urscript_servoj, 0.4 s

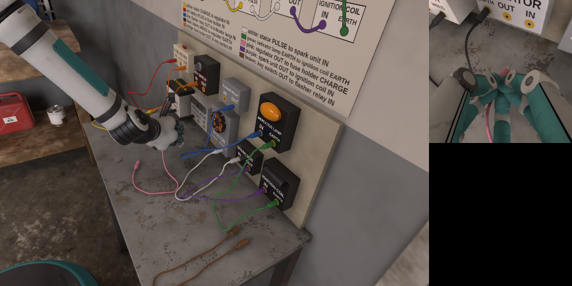R joints 31 25 120 96 41 18, 635 -153 73, 75 31 -59, -31 -62 -72, 7, tips 0 -12 146, 8 -3 144, 7 9 145, -5 10 145, -9 -5 145. Torso joints 563. Base. Camera 216 -711 553, 59 55 -59, 71 -70 5
servoj([0.5377, 0.4431, 2.0910, 1.6696, 0.7079, 0.3087])
rq_move(244)
set_thumb([0.000, -0.012, 0.146])
set_index([0.008, -0.003, 0.144])
set_middle([0.007, 0.009, 0.145])
set_ring([-0.005, 0.010, 0.145])
set_little([-0.009, -0.005, 0.145])
set_torso([0.563])
set_base([0.000, 0.000, 0.0000])

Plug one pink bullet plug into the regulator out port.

servoj([0.4685, 0.5152, 2.0495, 1.8449, 0.7387, 0.3269])
rq_move(255)
set_thumb([0.000, -0.004, 0.142])
set_index([0.002, 0.000, 0.140])
set_middle([0.000, 0.001, 0.139])
set_ring([0.000, 0.000, 0.139])
set_little([-0.001, 0.000, 0.139])
set_base([0.000, 0.000, 0.0001])
